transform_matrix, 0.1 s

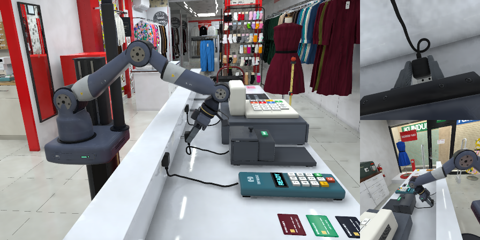R 81 500 87, -1 -55 -83, 100 0 -1, 35. Camera 1143 609 482, -95 -13 -29, -13 99 -4
matrix: -0.011 1.000 -0.011 0.081 0.833 0.003 -0.554 0.500 -0.554 -0.015 -0.833 0.087; gripper: 0.035

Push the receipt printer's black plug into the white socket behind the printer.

matrix: -0.013 1.000 0.003 0.080 0.804 0.012 -0.595 0.481 -0.595 -0.005 -0.804 0.094; gripper: 0.026
